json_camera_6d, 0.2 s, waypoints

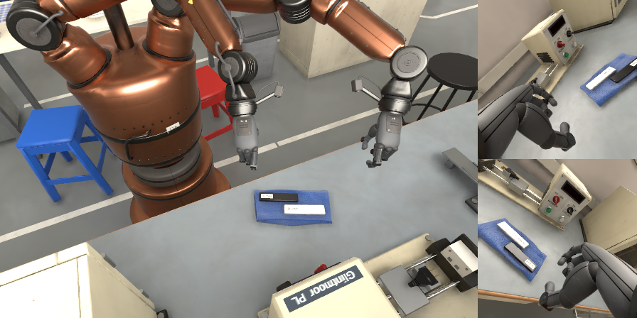R 39 1 708, 18 62 76, -5 78 -62, 21, tips 13 15 91, 14 62 91, 5 37 62, -8 34 56. L 300 -5 696, -22 61 77, 4 -78 63, 21, tips 13 -16 91, 14 -63 92, 5 -36 62, -8 -34 56. Camera 670, -4 -63 -78
{"right": {"position": [0.039, 0.001, 0.708], "rotation": [0.983, -0.075, -0.167, -0.047, 0.781, -0.623], "gripper": 0.021, "thumb": [0.013, 0.015, 0.091], "index": [0.014, 0.062, 0.091], "middle": [0.005, 0.037, 0.062], "ring": [-0.008, 0.034, 0.056]}, "left": {"position": [0.300, -0.005, 0.696], "rotation": [-0.976, -0.167, -0.143, 0.041, -0.778, 0.626], "gripper": 0.021, "thumb": [0.013, -0.016, 0.091], "index": [0.014, -0.063, 0.092], "middle": [0.005, -0.036, 0.062], "ring": [-0.008, -0.034, 0.056]}}

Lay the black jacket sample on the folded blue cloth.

{"done": true}
